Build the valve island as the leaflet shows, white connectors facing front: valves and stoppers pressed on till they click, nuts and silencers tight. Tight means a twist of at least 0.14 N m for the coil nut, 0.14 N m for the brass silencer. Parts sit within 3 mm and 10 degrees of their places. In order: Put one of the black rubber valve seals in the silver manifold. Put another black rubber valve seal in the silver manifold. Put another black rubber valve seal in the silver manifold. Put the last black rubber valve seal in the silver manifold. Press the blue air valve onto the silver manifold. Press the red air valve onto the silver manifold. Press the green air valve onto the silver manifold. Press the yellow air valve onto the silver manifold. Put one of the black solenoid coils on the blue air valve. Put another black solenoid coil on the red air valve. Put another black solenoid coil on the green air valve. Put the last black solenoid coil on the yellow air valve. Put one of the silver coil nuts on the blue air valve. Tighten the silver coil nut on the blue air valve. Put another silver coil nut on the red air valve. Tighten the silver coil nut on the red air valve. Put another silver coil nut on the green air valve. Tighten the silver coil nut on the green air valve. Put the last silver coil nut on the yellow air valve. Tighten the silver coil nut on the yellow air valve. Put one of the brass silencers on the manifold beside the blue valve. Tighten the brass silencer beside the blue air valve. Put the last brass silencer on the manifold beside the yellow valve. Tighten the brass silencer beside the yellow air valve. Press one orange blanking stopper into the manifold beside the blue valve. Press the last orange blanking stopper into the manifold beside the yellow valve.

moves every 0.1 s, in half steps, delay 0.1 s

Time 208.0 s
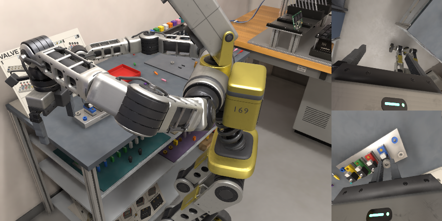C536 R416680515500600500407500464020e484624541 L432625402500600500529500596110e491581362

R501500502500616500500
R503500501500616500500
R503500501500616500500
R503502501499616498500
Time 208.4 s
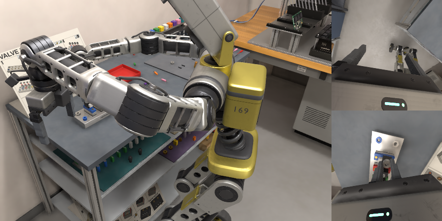C536 R416681516499600500413499549020e484624542 L432625402500600500529500596110e491581362

R503502501499616498500
R503502501500616500500
R503500501500614500500
R503500501499614498500
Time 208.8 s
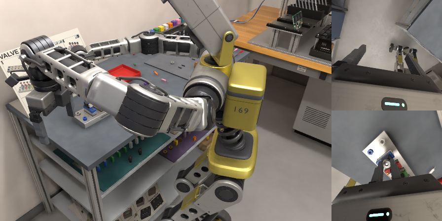C536 R417681516499600500482500598020e484624541 L432625402500600500529500596110e491581362

R503502501499616498500
R503500501500616500500
R503500501500616500500
R502500499499616498500
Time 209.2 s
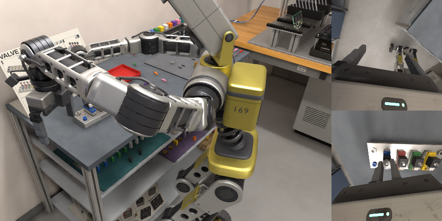C536 R417681516499600500564500577020e484624541 L432625402500600500529500596110e491581362

R502500499500608500500
R502500499500568500500
hold
hold
